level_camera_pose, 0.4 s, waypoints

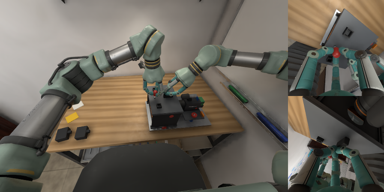R 116 370 386, -63 77 -6, 10 0 -99, 0, tips 0 -4 146, 0 6 144, -8 1 146. L 55 358 373, 14 99 1, 40 -7 91, 16, tips 0 17 146, 14 -8 146, -14 -9 146. Base. Head -6 46. Camera 1340, 0 72 70, 100 0 0
R529593346437577494510500401000t500500500i500500500m500500500 L514590343514599501540493591016t500500500i500500500m500500500 B500500500 E500500

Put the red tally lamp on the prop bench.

R528594346437577493510500401031t500515486i483487480m523489478 L513588343514599501540494591002t500489494i487507493m514509492
